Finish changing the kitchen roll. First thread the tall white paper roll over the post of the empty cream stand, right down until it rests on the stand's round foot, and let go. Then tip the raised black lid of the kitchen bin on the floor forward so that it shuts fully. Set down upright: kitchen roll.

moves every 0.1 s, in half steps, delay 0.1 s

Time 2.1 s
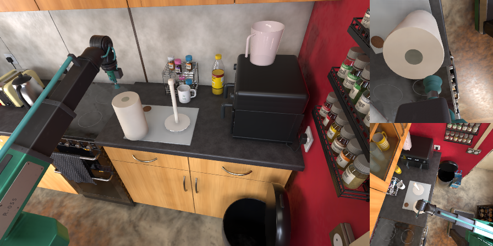C544 R411626439500600500478500402040e403586417

hold
R500510500
R496528502
R490550504
R486568506500502500460
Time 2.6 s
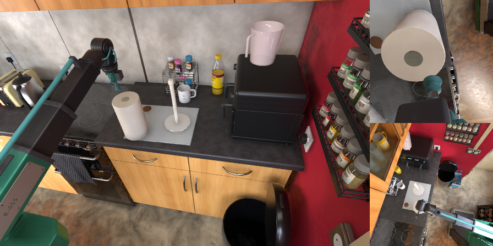C544 R411630440500600500478500402040e403588417

R490572506
R496572504
R498558502
R498536502
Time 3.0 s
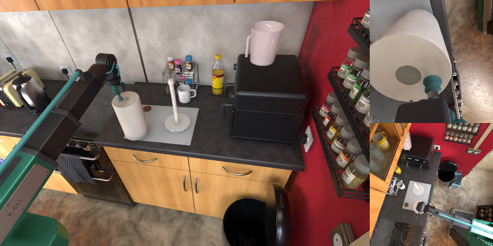C544 R409646441500600500477500403000e401602418

R498524500
R500516500
R500510500
hold
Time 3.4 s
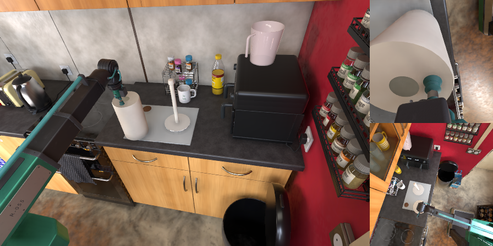C544 R409651441500600500478500403000e400607418

hold
hold
R500498500
R500484500500498500500
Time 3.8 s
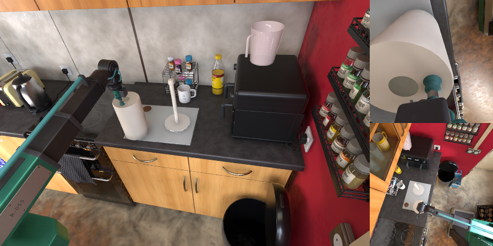C544 R409651441500600500478500403000e400608418

R502464500
R504442500
R508426500
R516414502500500500500
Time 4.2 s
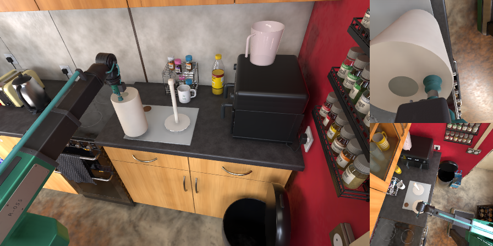C544 R409642441500600500479500402000e401601418

R524410506
R532412508
R538416508
R542414508
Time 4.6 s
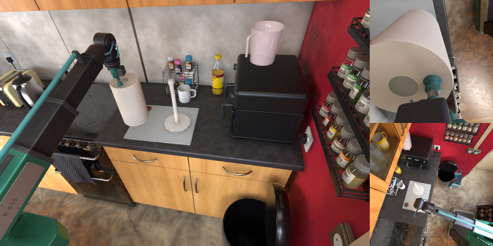C544 R415623442500600500479500402000e406585420

R542414508
R542416506502500500500
R540420504504500498500
R540418502506500498500
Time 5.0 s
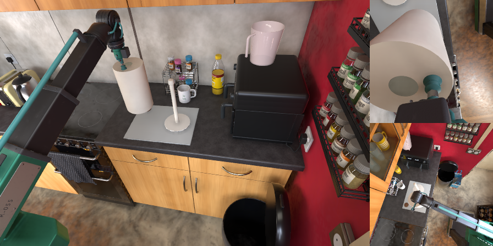C544 R425604444500600501479501402000e414568422

R540420498506500496500
R542418496508500496500
R542420496508500496500
R550430500506500496500
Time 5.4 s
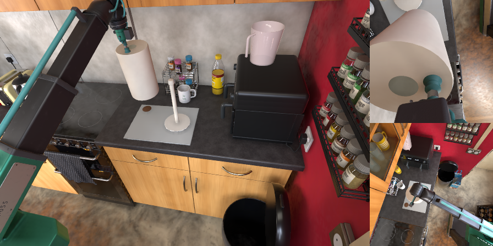C544 R434586444503600506479506402000e422551421

R564440506
R576458514
R586474520
R584490524498500500500
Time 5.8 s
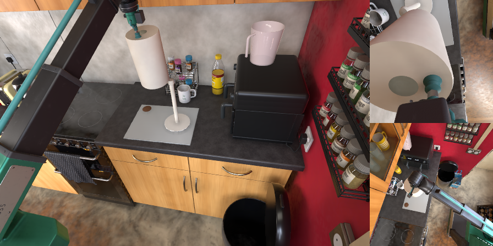C544 R449575446504600507479508403000e434540422

R578500522
R558502518498500500500
R538500510
R518498504
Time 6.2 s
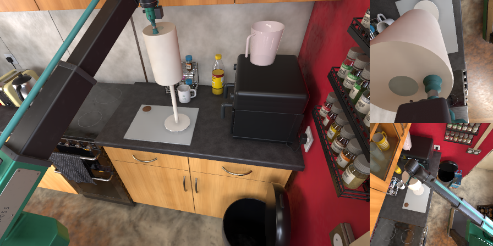C544 R464575450504600505479506402000e449538428

hold
hold
hold
R500500500
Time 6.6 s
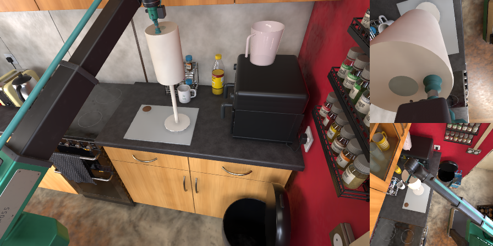C544 R465575450504600506479506402000e451538429

R500504500500502502500
R500514502
R502522504500500502500
R502526504498500502500
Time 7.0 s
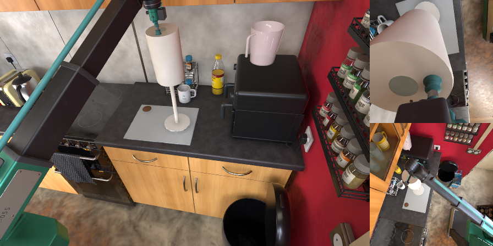C544 R465577451503600505478506403000e452540429

R502528504498500502500
R502530506498500502500
R504542506498500502500
R504560506498500502500
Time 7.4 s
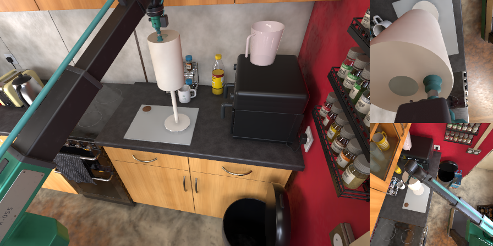C544 R466584452501600503478503402000e453546431

R504578506498500502500
R502584504498500502500
R498590502
R498592500
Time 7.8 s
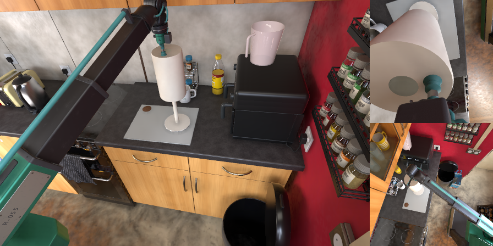C544 R466602453500600501478501402000e454560433

R500590498
R500592498
R500590498
R500592500
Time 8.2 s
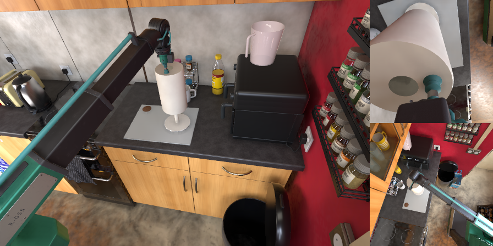C544 R466623453500600501478501402000e453579432

R500588500
R500580500
R500566500
R500550500
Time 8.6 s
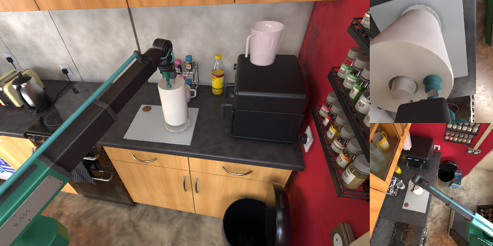C544 R466642453500600501478501402000e453597432

R500530500
R500520500
R500512500500500500530
hold
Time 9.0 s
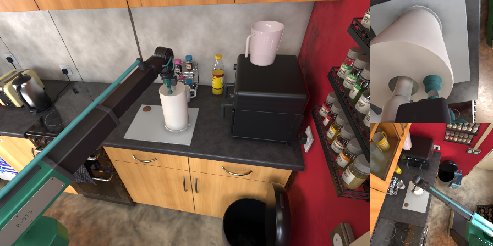C544 R466649453500600501478501402000e453604432

hold
hold
R500500500
hold
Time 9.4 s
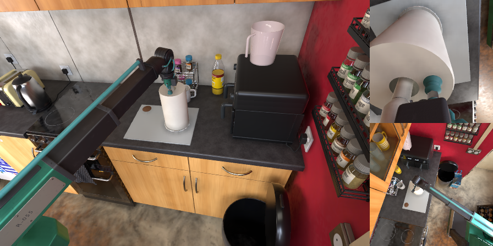C544 R466649453500600501478501402040e453605432

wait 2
R500482490
R502466476
R508462460
R518466446498500498500
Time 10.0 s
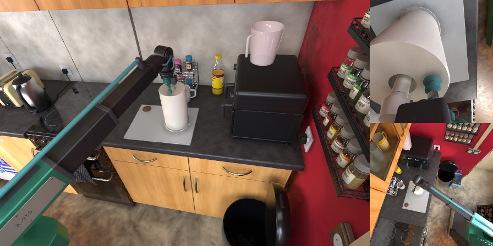C544 R466645451500600501478501402040e453602430

R534480430
R548494418500500498500
R556508412500500496500
R562516410498500494500
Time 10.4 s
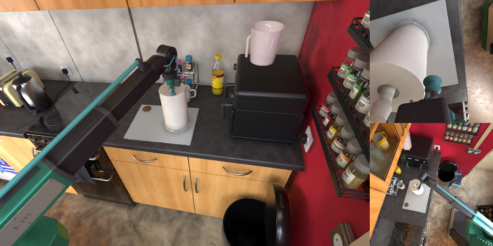C544 R475641434501600501478501402040e461599412

R566524418
R572530424498500496500
R576536434
R576542440498500496500
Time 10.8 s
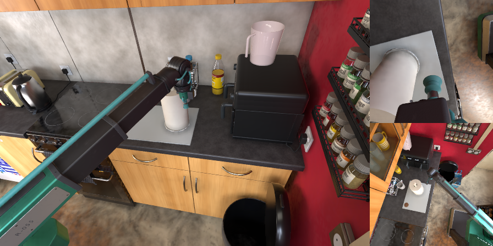C544 R488646418504600500478501402040e469603400

R574544446
R576544446500500496500
R576546446500498496500
R574550446498498496500
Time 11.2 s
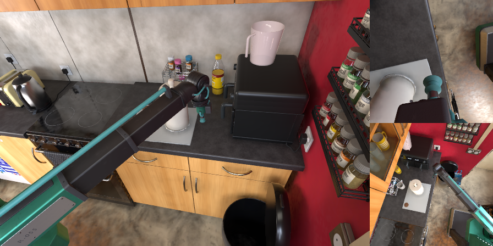C544 R505656405507600499478501402040e484611389

R574550448498500496500
R578552446498500496500
R578550448500500496500
R580550450500500496500
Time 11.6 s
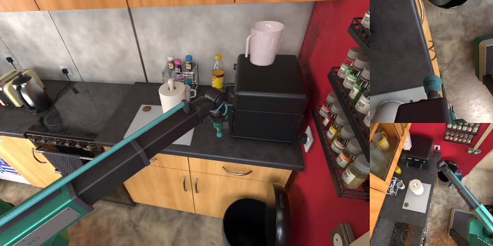C544 R522667394509600498479500402040e498621379

R578548450498500496500
R580550448498500496500
R578548448500500496500
R580544446500500496500
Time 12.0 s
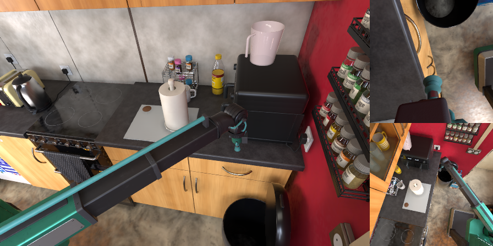C544 R539678382512599498479500402040e513631370

R576546446498500496500
R574548448498500496500
R574548450500500496500
R580548448500500496500
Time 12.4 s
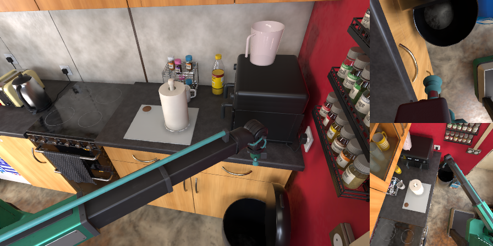C544 R557689371514599497479500402040e527641360

R580546450498500496500
R582546448498500496500
R578548444500500496500
R574548440500500496500
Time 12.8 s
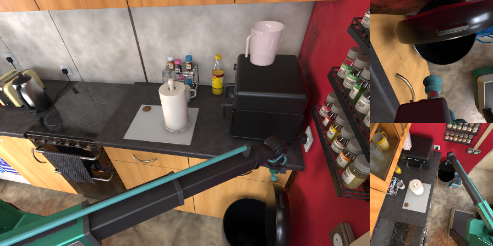C544 R574699359517598496479500402040e543650351

R568548444498500496500
R564546450498500496500
R548536462
R530524474
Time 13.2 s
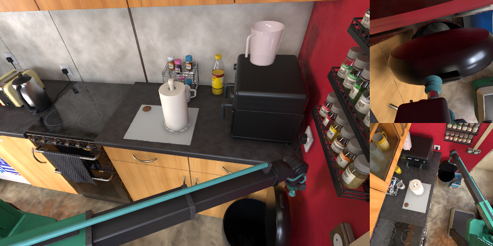C544 R590710347520598496479500402040e557660341

R514512486500500498500
hold
hold
R500498500
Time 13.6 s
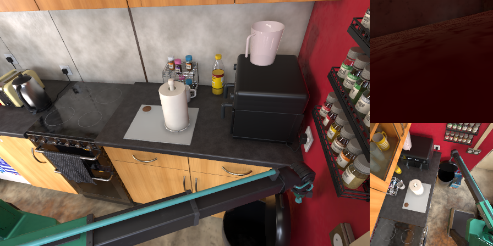C544 R594713343521598496480500402040e561664337

hold
hold
R502518500
R504538500
R508554498
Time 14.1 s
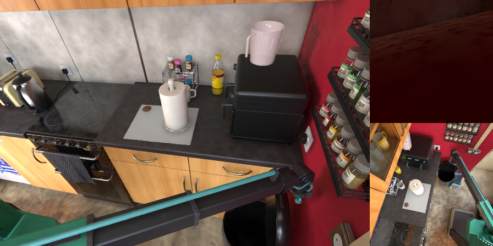C544 R594716343521598496479500402040e561665338

R508562498
R500562498
R492554500
R478538504500500502500
